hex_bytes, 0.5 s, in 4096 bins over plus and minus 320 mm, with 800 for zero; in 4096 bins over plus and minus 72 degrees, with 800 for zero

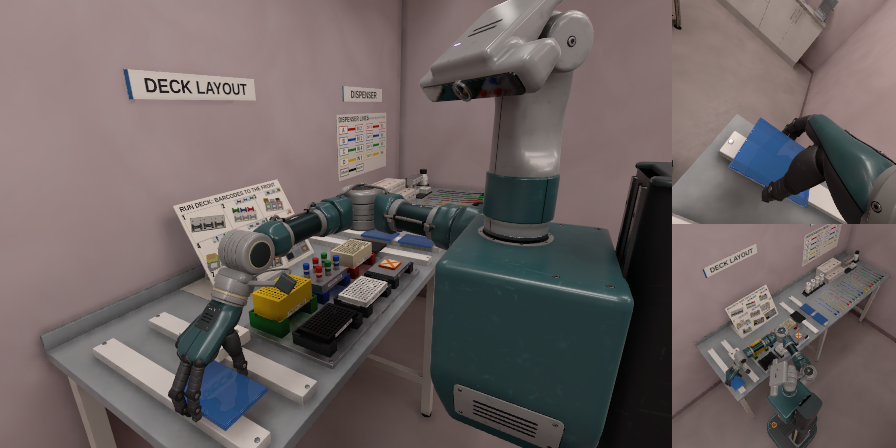R -201 410 446, 0 100 0, -54 0 -84, 81, tips 16 -3 125, 23 93 125, 6 93 125, -10 42 56, -22 41 51. Base. Camera 489, -1 30 95, 100 4 0

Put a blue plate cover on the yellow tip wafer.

75165A7067F0810A4A4ED800800800800800800800800800800800800800800800800800800
